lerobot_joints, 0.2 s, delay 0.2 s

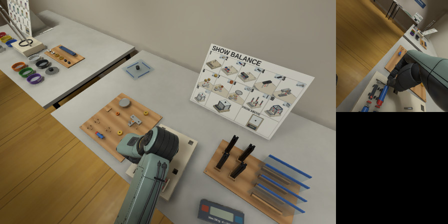R joints -33 6 99 36 -95 -74, 368 331 72, 1 0 -100, -39 92 0, 0, tips 19 48 148, 22 62 150, 8 54 76, -14 52 68. Torso joints 689. Base. Camera 347 68 661, 34 50 -79, 80 -60 -3
{"j1.pos": -32.7, "j2.pos": 5.7, "j3.pos": 98.5, "j4.pos": 36.3, "j5.pos": -95.4, "j6.pos": -73.8, "grip.pos": 0, "thumb_x.pos": 18.9, "thumb_y.pos": 48.1, "thumb_z.pos": 148.2, "index_x.pos": 22.3, "index_y.pos": 62.2, "index_z.pos": 150.3, "middle_x.pos": 7.8, "middle_y.pos": 53.8, "middle_z.pos": 75.6, "ring_x.pos": -13.6, "ring_y.pos": 52.2, "ring_z.pos": 67.7, "t1.pos": 689.2, "forward.pos": 0.0, "left.pos": 0.0, "turn_left.pos": 0.0}

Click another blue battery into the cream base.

{"j1.pos": -31.3, "j2.pos": 5.8, "j3.pos": 99.8, "j4.pos": 36.7, "j5.pos": -97.3, "j6.pos": -74.1, "grip.pos": 0, "thumb_x.pos": 19.7, "thumb_y.pos": 54.1, "thumb_z.pos": 146.1, "index_x.pos": 23.5, "index_y.pos": 54.2, "index_z.pos": 147.7, "middle_x.pos": 7.8, "middle_y.pos": 53.3, "middle_z.pos": 76.2, "ring_x.pos": -13.6, "ring_y.pos": 51.5, "ring_z.pos": 67.7, "t1.pos": 689.2, "forward.pos": 0.0, "left.pos": 0.0, "turn_left.pos": 0.0}
